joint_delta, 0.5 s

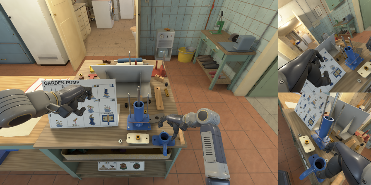R joints 26 18 -19 92 41 -87 -29, 473 -144 102, -17 25 -95, 83 56 0, 75, tips 15 2 125, 24 92 126, 7 91 125, -10 40 66, -22 39 60. L joints 82 99 -89 126 68 -37 44, 458 207 330, 25 -18 -95, -92 26 -29, 20, tips 17 -23 106, 17 -72 108, 6 -43 74, -10 -40 66, -21 -39 60. Torso joints 671. Base. Head 0 43. Camera 116 1 717, 73 0 -68, 0 -100 0

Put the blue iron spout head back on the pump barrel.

R494468497419500580425501t500501499i500500500m500500500r500500499l500500500 L500500500500500500500501t500501500i500500500m500500500r500500500l500500500 B500500500
